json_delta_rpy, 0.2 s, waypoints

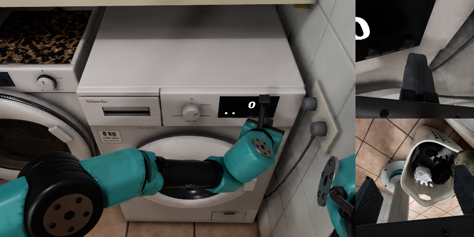R 692 -269 931, 0 0 -100, 0 -100 0, 94. L 981 23 762, 88 23 -41, 25 -97 0, 0. Camera 453 -167 1380, 47 47 -75, 68 -73 -3

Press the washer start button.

{"right": {"position": {"x": 0.0, "y": 0.2, "z": 0.1}}, "left": {"position": {"x": -27.3, "y": -9.7, "z": 11.8}, "grip": 0.41}}
